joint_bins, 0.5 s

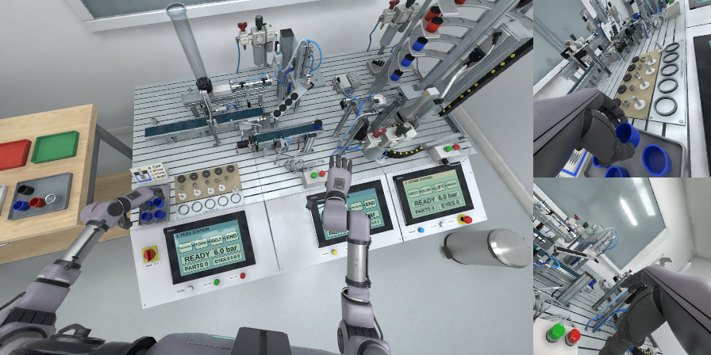R joints -9 6 114 164 35 -167, 523 -216 210, 56 -21 -80, 82 -2 57, 96, tips 15 -12 123, 26 105 124, 5 106 125, -16 106 122, -40 102 103. L joints -21 53 90 79 -37 -43, 359 513 70, 2 -1 -100, -89 45 -2, 33, tips 14 -24 124, 23 -71 126, 5 -73 125, -12 -41 58, -27 -38 53. Torso joints 599. Base. Camera 216 6 886, 36 4 -93, 11 -99 0

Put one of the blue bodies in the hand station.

128 127 128 128 128 128 255 128 128 128 128 128 128 128 128 128 128 128 128 128 128 128 115 104 172 68 118 168 48 129 127 127 128 129 128 128 128 128 128 127 126 128 128 127 128 128 128 128
